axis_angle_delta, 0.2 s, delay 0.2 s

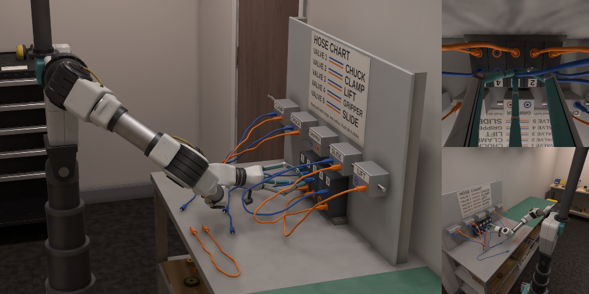R 752 -133 102, 98 0 -17, 9 87 49, 4, tips 0 -8 200, 9 4 200, -7 4 200. Base. Camera -143 -2156 1025, 27 90 -34, 96 -29 1

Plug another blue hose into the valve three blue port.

position: 2.1 -0.4 0.5; rotation: 0.10 -0.36 -0.93 0.1; gripper: 0.0; thumb: 0.0 0.6 -0.2; index: -1.2 -0.3 -0.3; middle: 0.3 -0.1 0.0
base: 0.0 0.0 0.0
